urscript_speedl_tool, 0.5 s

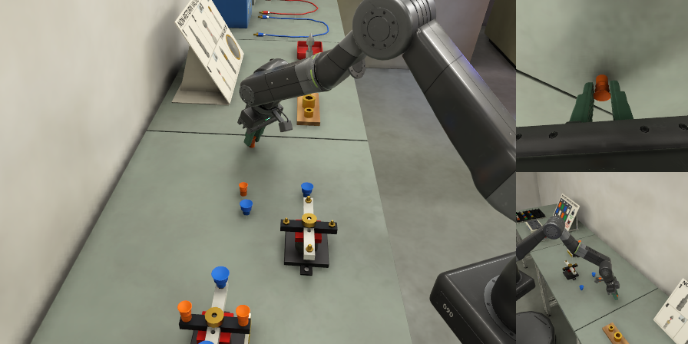R -15 642 981, -24 93 27, -74 0 -67, 20. Base. Camera 1522, 0 61 79, 100 0 0

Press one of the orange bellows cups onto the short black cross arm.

speedl(in_tool([0.128, 0.057, -0.137, -0.01, 0.00, -0.02]), a=5)
rq_move(255)
set_base([0.000, 0.000, 0.000])
